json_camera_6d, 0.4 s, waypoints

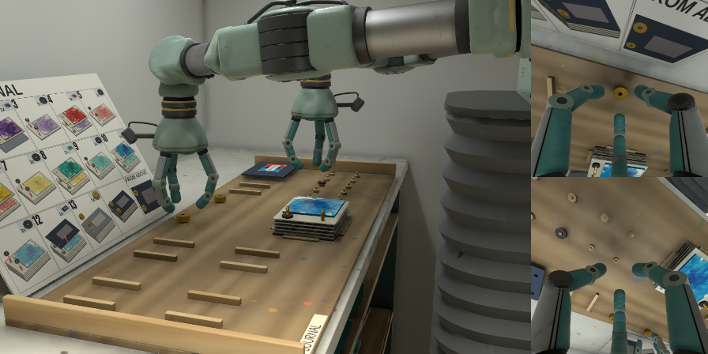R 97 -29 1153, -1 97 23, -31 21 -93, 42, tips 0 -29 147, 25 14 147, -25 15 146. L -148 41 1016, 0 97 23, -46 -21 86, 48, tips 0 32 147, 27 -16 147, -28 -16 147. Base. Camera 325, 0 -97 -23
{"right": {"position": [0.097, -0.029, 1.153], "rotation": [0.950, 0.078, -0.302, -0.312, 0.215, -0.926], "gripper": 0.042, "thumb": [0.000, -0.029, 0.147], "index": [0.025, 0.014, 0.147], "middle": [-0.025, 0.015, 0.146]}, "left": {"position": [-0.148, 0.041, 1.016], "rotation": [-0.886, 0.104, -0.452, -0.464, -0.205, 0.862], "gripper": 0.048, "thumb": [0.000, 0.032, 0.147], "index": [0.027, -0.016, 0.147], "middle": [-0.028, -0.016, 0.147]}, "base": [0.000, 0.000, 0.000]}

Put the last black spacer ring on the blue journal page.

{"right": {"position": [0.123, -0.042, 1.248], "rotation": [0.950, 0.076, -0.302, -0.312, 0.217, -0.925], "gripper": 0.042, "thumb": [0.000, -0.029, 0.147], "index": [0.024, 0.014, 0.146], "middle": [-0.025, 0.014, 0.146]}, "left": {"position": [-0.148, 0.041, 1.016], "rotation": [-0.886, 0.104, -0.452, -0.464, -0.205, 0.862], "gripper": 0.048, "thumb": [0.000, 0.033, 0.147], "index": [0.027, -0.016, 0.147], "middle": [-0.028, -0.016, 0.147]}, "base": [0.000, 0.000, 0.000]}
